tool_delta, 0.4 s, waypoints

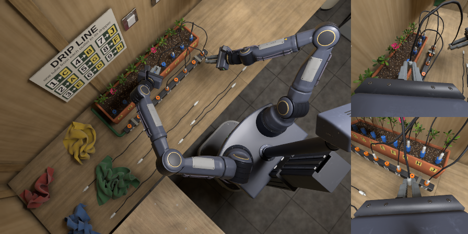R 177 1165 559, -73 64 22, 20 -10 97, 11. L -89 1091 475, 27 57 77, 94 2 -34, 11. Base. Camera 1307, 0 98 21, 100 0 0

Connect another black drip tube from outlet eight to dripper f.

R494512552496517514489 L495498568500501500489 B500500500
